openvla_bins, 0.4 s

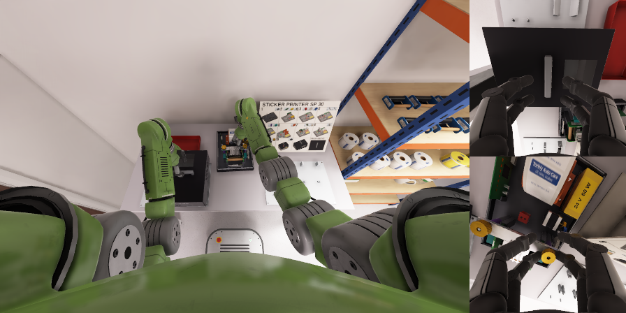R 46 -72 863, 0 50 87, 86 -44 25, 32, tips 18 -24 146, 18 24 146, -18 19 148, -18 -17 148. L -253 48 713, 0 50 87, 0 -87 50, 46, tips 18 31 147, 18 -31 146, -18 -31 147, -18 31 146. Base. Head 0 60. Camera 826, 0 -50 -87

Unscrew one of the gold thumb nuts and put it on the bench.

125 130 127 127 102 80 64 128 128 128 128 128 128 128 128 128 128 128 128 128 128 128 128 128 128 94 128 128 128 128 128 128 128 128 128 128 128 128 128 128 128 128 128
